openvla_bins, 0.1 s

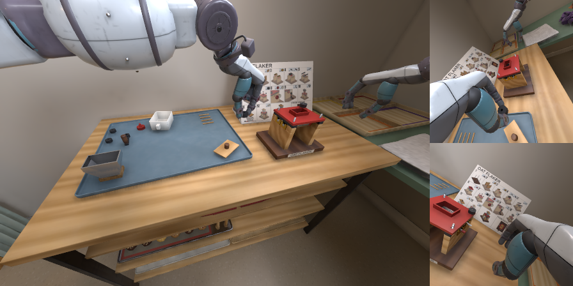R 530 -129 537, -6 71 70, -22 -69 69, 45, tips 22 25 153, 29 90 155, 6 91 154. L 98 -105 469, 0 78 62, -77 39 -50, 10, tips 21 -35 153, 24 -76 155, 9 -55 79. Camera 400, 0 -78 -62

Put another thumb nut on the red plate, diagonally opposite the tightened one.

128 128 128 128 128 128 97 128 128 128 128 128 128 128 128 128 143 127 127 128 135 133 0 128 128 128 128 128 128 128 128 128
